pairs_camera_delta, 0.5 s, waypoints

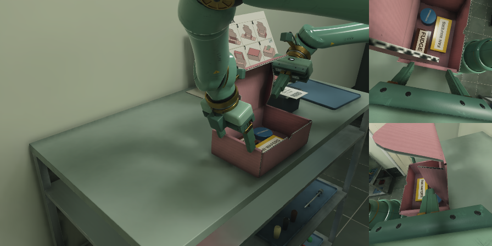R 252 -84 919, -55 78 -29, -74 -31 59, 0. L 121 38 783, 30 67 67, 68 34 -65, 79. Base. Camera 1290, 1 -89 -45

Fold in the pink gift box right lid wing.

R: position x=+50 y=-40 z=+13 rotation rx=-0.1 ry=+0.0 rz=+0.0 grip=+14 | L: position x=-1 y=+7 z=+4 rotation rx=-0.3 ry=+0.0 rz=+0.3 grip=+1 | base forward=+0 left=+0 turn_left=+0.0
